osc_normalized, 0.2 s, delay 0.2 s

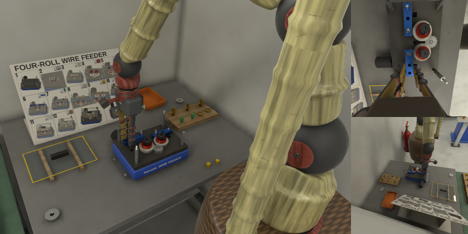R 523 188 102, 0 0 -100, -99 -13 0, 21. Base. Camera -198 441 726, 71 -42 -57, -46 -88 8

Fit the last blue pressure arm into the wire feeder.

[0.002, 0.001, -0.044, 0.004, -0.003, 0.000, 0.82, 0.000, 0.000, 0.000]
